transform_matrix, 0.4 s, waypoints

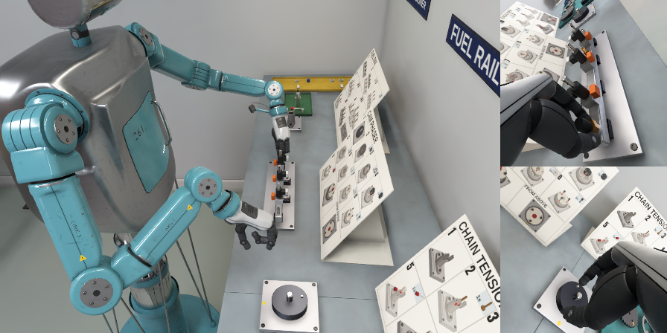R 400 -171 1022, 0 0 -100, 100 0 0, 22, tips 15 21 124, 15 73 125, 6 43 74. L 438 356 928, -1 0 -100, -38 93 0, 8, tips 15 -31 124, 16 -63 125, 7 -43 71. Base. Camera 476 -793 1704, -11 80 -58, 99 9 -6
right matrix: -0.001 1.000 0.002 0.400 1.000 0.001 -0.001 -0.171 -0.001 0.002 -1.000 1.022; gripper: 0.022; thumb: 0.015 0.021 0.124; index: 0.015 0.073 0.125; middle: 0.006 0.043 0.074
left matrix: -0.926 -0.377 -0.008 0.438 -0.377 0.926 -0.001 0.356 0.008 0.002 -1.000 0.928; gripper: 0.008; thumb: 0.015 -0.031 0.124; index: 0.016 -0.063 0.125; middle: 0.007 -0.043 0.071
base: 0.000 0.000 0.000

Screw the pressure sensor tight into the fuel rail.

right matrix: -0.001 1.000 0.002 0.400 1.000 0.001 0.000 -0.171 0.000 0.002 -1.000 1.022; thumb: 0.015 0.022 0.124; middle: 0.006 0.043 0.075
left matrix: -0.888 0.459 -0.004 0.438 0.459 0.888 0.001 0.355 0.004 0.000 -1.000 0.928; gripper: 0.000; thumb: 0.018 -0.059 0.112; index: 0.020 -0.036 0.113; middle: 0.007 -0.044 0.067
